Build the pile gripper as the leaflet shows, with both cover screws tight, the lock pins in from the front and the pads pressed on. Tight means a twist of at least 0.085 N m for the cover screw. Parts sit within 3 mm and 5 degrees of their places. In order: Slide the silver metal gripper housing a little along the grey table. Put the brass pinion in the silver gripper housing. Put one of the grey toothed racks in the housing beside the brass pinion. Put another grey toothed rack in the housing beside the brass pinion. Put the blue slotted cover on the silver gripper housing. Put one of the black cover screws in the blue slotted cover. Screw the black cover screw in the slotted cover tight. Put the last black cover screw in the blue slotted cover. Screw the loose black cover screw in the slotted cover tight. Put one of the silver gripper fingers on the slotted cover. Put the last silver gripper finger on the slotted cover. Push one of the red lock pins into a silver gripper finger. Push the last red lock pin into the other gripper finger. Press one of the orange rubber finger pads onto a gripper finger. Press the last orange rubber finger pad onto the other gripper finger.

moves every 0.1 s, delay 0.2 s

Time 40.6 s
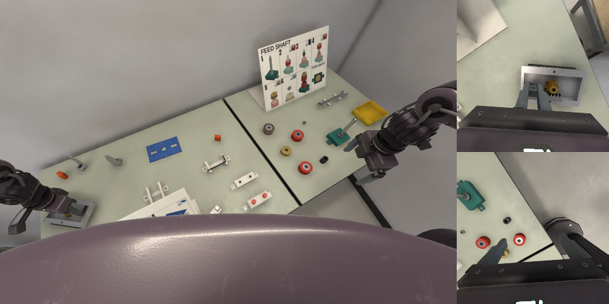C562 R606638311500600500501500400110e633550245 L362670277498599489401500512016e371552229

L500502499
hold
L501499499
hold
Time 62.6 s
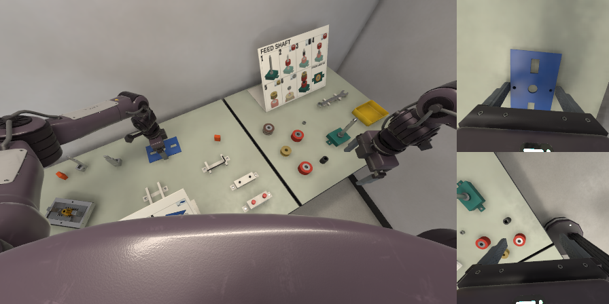C562 R606638310500600500501500400110e633551244 L425683351500600500459500591092e402575291

L500499499500500500490
L500495499500500500490
L499490499
L499482500
L499477499
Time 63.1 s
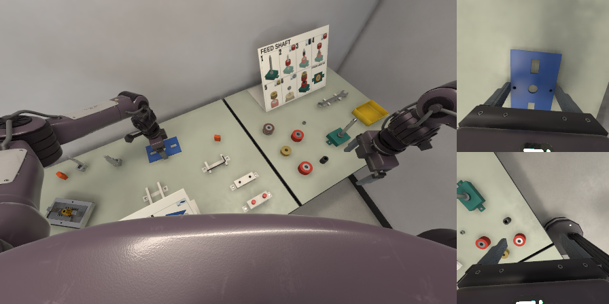C562 R606638310500600500501500400110e633551244 L425682351500600500460500591092e402574291

L499478499
L499484499
L499491498
hold
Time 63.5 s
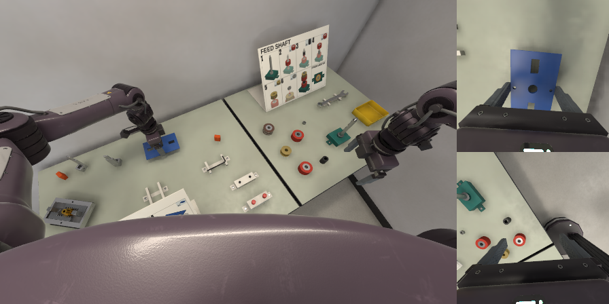C562 R606638310500600500501500400110e633551244 L425673352500600500460500591092e399570290

hold
hold
hold
L499490498500501499500
L496479496500503499500e493488498
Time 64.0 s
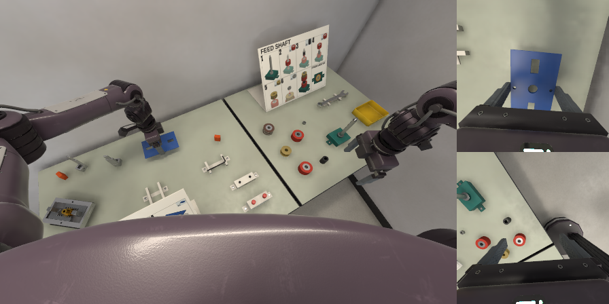C562 R606638310500600500501500400110e633551244 L424672351500600500459500591092e398570290

L485468489500505500500e483481490
L473463479500507500500e474480480
L463467469500508500500e468480469
L457477462500509500500
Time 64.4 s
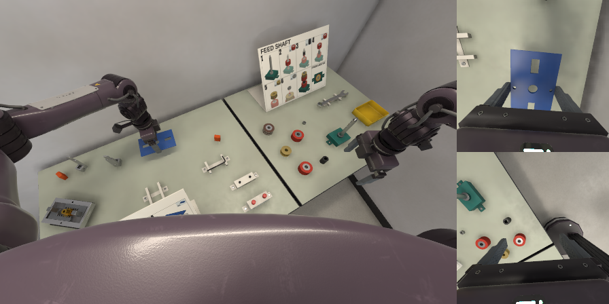C562 R606638310500600500501500400110e633550244 L420662348500600500465500594092e390563284

L454487460499509500500
L453493460499509500500
L453497458500509500500
L454500456500508500500
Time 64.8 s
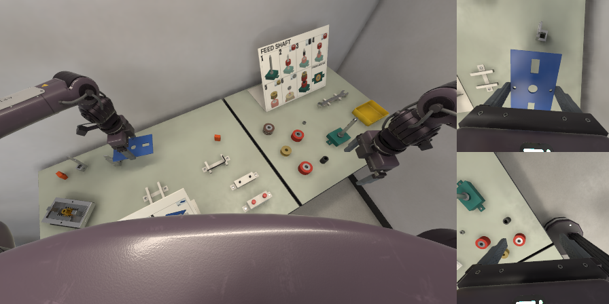C562 R606638310500600500501500400110e633551245 L402653333500600500478500598092e377557266

L455503456500508500500
L455506457500509500500
L454508458500509500500
L453510458500508500500
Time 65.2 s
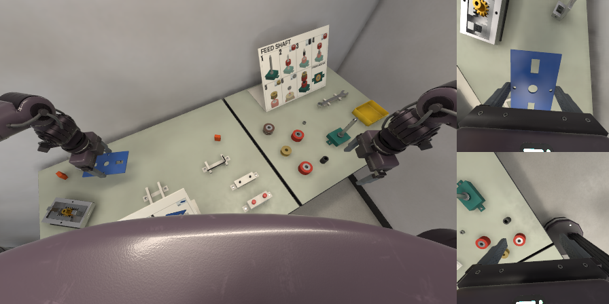C562 R606638310500600500501500400110e633550245 L382654314500600500491500600092e371554245

L455511460500508500500
L458512462500508500500
L466511467500507501500
L475510474500505501500
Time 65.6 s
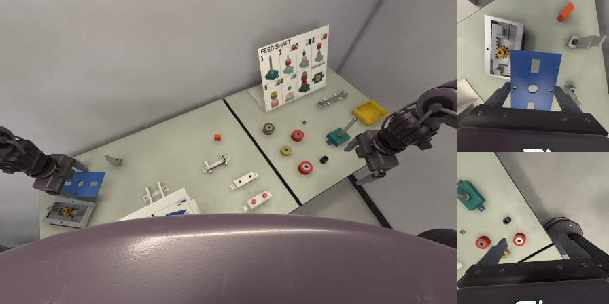C562 R606638311500600500501500400110e633550245 L362659296501600500504500600092e371551233

L484509483500504500500
L491508490
L497504496500501501500
hold
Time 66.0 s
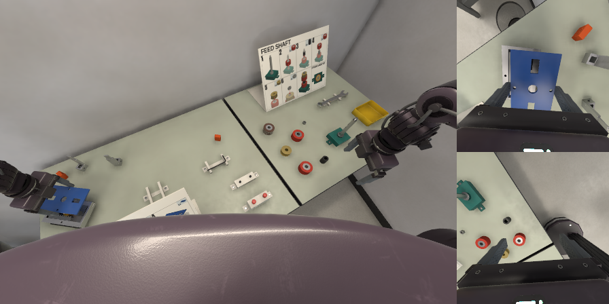C562 R606638311500600500501500400110e633550245 L352664287501600500512500599092e371550231

hold
hold
hold
hold
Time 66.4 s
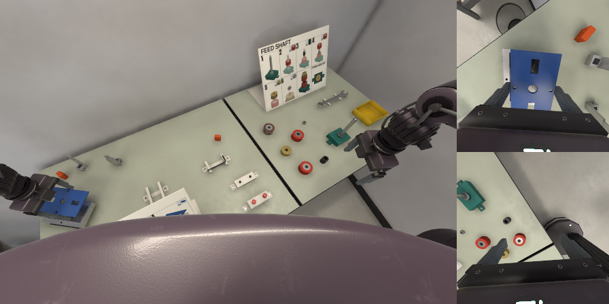C562 R606638311500600500501500400110e633550245 L351665286500600500512500599092e371550231

L501499500
L502499500
hold
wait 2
L499499492
